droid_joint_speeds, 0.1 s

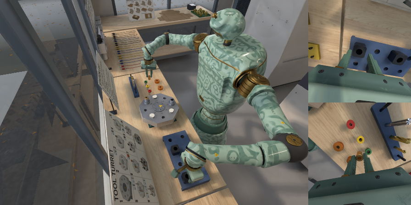R joints 77 63 -66 115 121 -119 20, 453 -309 914, 2 -1 -100, 94 -35 2, 22. L joints 109 73 -107 96 121 -96 52, 478 446 902, 0 0 -100, 0 -100 0, 48. Torso joints 270. Base. Camera 674 628 1621, -18 -66 -73, -96 29 -3

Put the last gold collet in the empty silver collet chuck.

[0.37, -0.52, -0.33, 0.30, 0.21, -0.16, 0.95, 1.00, 0.00, 0.00, 0.00, 0.00, 0.00, 0.00, 0.00, 0.57, 0.000, 0.000, 0.000, 0.00]
